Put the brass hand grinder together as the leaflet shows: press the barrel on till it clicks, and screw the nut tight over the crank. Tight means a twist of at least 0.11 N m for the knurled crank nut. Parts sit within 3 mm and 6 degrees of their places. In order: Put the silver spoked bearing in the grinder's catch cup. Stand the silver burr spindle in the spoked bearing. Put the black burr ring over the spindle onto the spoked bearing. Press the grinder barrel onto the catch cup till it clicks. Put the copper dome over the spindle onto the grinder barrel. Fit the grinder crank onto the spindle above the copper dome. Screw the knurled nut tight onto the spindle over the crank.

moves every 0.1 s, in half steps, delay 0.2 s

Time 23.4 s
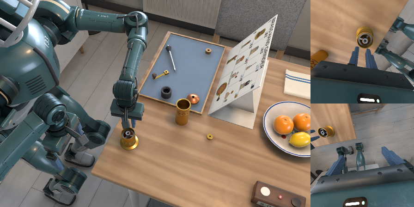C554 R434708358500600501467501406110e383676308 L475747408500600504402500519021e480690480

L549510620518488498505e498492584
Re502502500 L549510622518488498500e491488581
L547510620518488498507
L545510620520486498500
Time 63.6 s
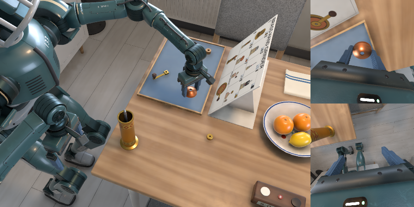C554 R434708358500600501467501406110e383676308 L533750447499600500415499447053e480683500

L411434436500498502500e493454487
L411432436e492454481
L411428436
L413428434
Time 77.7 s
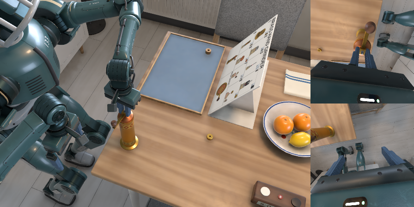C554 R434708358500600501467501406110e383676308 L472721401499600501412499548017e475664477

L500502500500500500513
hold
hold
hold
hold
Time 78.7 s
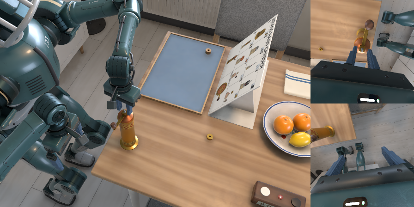C554 R434708358500600501467501406110e383676308 L472716401499600501412499548030e475662477

L500450500e490480501
L500466500e492486499
L500482500
hold
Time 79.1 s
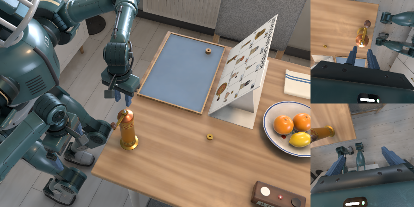C554 R434708358500600501467501406110e383676308 L472704401499600501412499548030e472656477

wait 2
B500501498
B501505491
B502512481
B504518471
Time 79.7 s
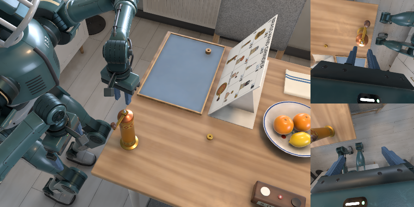C554 R434708358500600501467501406110e383676308 L472702401499600501412499548030e472655476

B505524462
B507528454
B507532448
B508534443
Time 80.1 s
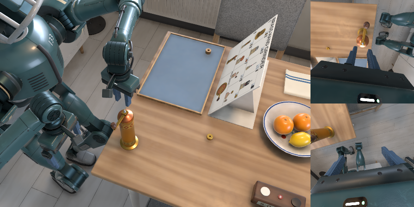C554 R431708360500600501459501409110e376676314 L472702400499600501416499555030e478655474

B508535441
B509535441
B508535443
B508533445
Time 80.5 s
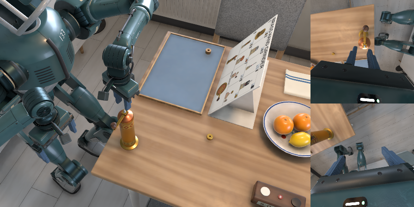C554 R426708363500600501445501416110e364676327 L472702396499600501427499568030e490655469

B507530451
B506525457
B504521466
B503515475
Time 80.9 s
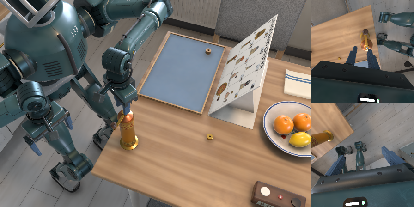C554 R421708368500600501432501426110e354676341 L472702393500600501438499579030e501655462

B502509485
hold
hold
hold
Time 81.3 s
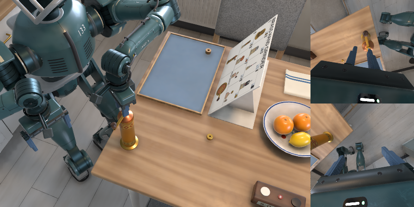C554 R419708370500600501427501432110e350676349 L472702391500600501445499583030e506655457

hold
hold
L516510502500492500500
L534524506500482500500
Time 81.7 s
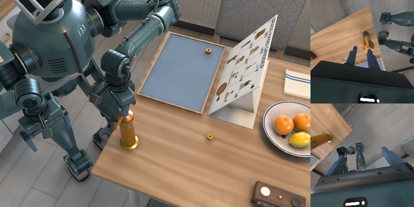C554 R418708370500600501427501432110e350676349 L471702391500600501445499583030e506655457

L555542510500470500500
L573554514500460500505
L587562516500452500500
L595564517500446500503e536526540
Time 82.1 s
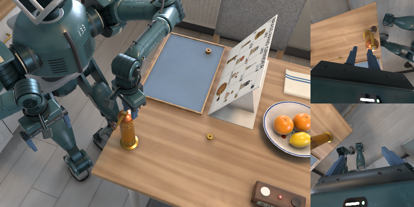C554 R418708370500600501427501432110e350676349 L478707392500600501435499576030e510658460

L597568517500444500500e532526538
L597568515500444500508e528528533
L597570517500442500500
L597568517500440500506
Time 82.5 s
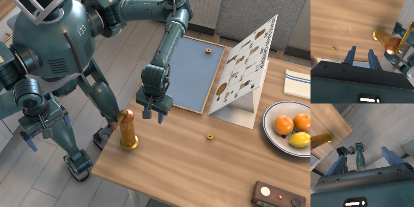C554 R418708370500600501427501432110e350676349 L500722396499600501409499542042e518664468

L597568517500440498500
L597568517500442498504
L591564516500448500500e513532514
L585560514500454500500e507528507
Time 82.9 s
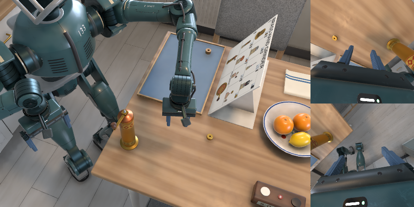C554 R419708370500600501427501432110e350676349 L520737399499600501400499499055e523671474

L579558513500460500500
L577558515500464498500
L575554515500466498500
L569548514500468498500
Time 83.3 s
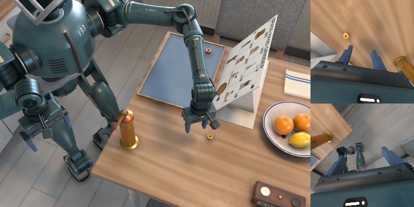C554 R418708370500600501427501432110e350676349 L538750403498600500406498467055e525678475

L551538508498476500500
L536526504498484500500
L520514502
L510506501500496498500
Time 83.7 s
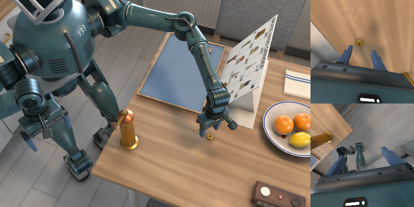C554 R419708370500600501427501432110e350676349 L551759405498600500414498449055e525686474

hold
hold
hold
hold
hold
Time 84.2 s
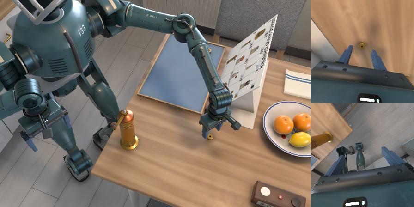C554 R419708370500600501427501432110e350676349 L553761405499600500416499446055e525687473

L500516500500500500489
L500534502500500500482
L498544502e497516490
Re500498500 L498540500500500500491
L500530500
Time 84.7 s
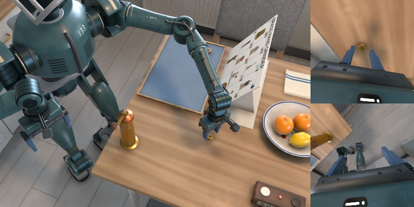C554 R419708370500600501427501432110e350676349 L553765406499600500416499446041e525689473

L500522500
L502504498500500500500
hold
hold
